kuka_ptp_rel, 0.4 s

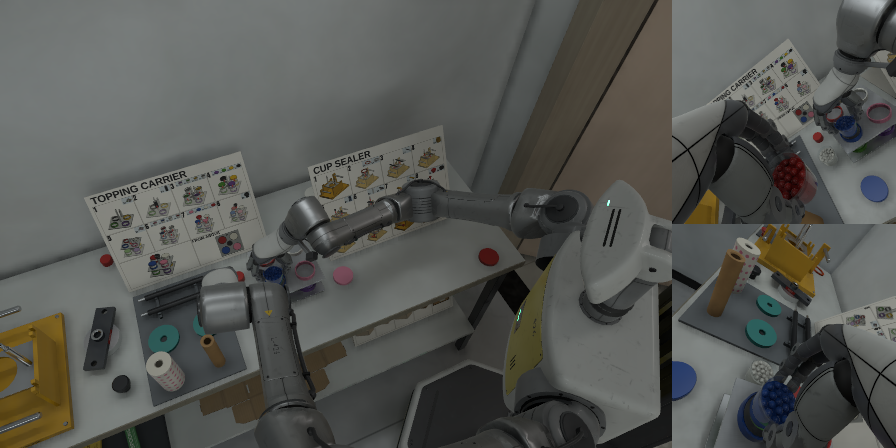R joints 53 26 -44 95 40 -77 30, 723 -37 130, 0 0 -100, 86 51 0, 43, tips 13 19 134, 26 78 135, 6 78 135, -11 47 60. L joints 116 63 -110 105 108 -34 14, 691 152 323, 0 0 -100, -71 71 0, 44, tips 14 -20 134, 26 -80 136, 7 -80 136, -11 -47 60. Torso joints 653. Base. Camera 336 480 1203, 22 -55 -81, -93 -36 -1

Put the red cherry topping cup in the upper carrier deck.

R: PTP_REL {A1 -1.27, A2 -0.28, A3 -0.60, A4 -0.74, A5 -1.04, A6 1.57, A7 -0.39}
R: GRIP(28.2)
R: SET_middle({middle_x 1.0, middle_y 0.8, middle_z 0.8})
L: GRIP(29.5)
